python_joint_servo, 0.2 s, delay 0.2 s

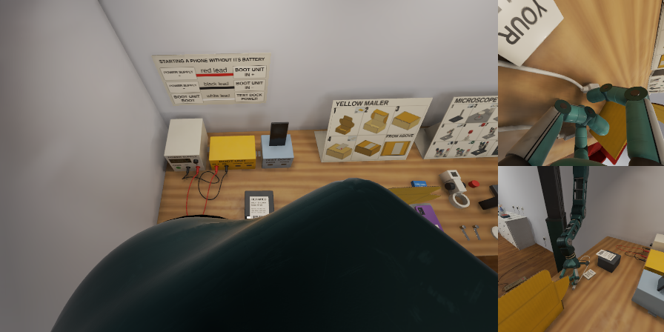R joints 109 8 65 18 -76 -2, 2 -413 4, -2 -66 -75, -46 -66 59, 28, tips 0 29 105, 16 9 136, -16 9 137. Torso joints 784. Base. Head -42 62. Camera 78 -43 900, 35 -31 -88, -67 -74 0
arm.servo_j([1.903, 0.147, 1.141, 0.307, -1.319, -0.036])
arm.gripper.move(0.028)
arm.move_thumb(0.000, 0.029, 0.105)
arm.move_index(0.016, 0.009, 0.136)
arm.move_middle(-0.016, 0.009, 0.137)
torso.move(0.784)
base.move(0.000, 0.000, 0.000)
head.move(-0.732, 1.081)

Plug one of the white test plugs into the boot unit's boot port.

arm.servo_j([1.893, 0.157, 1.135, 0.306, -1.320, -0.025])
arm.move_thumb(0.000, 0.028, 0.103)
arm.move_index(0.015, 0.009, 0.136)
arm.move_middle(-0.017, 0.010, 0.136)
head.move(-0.729, 1.081)
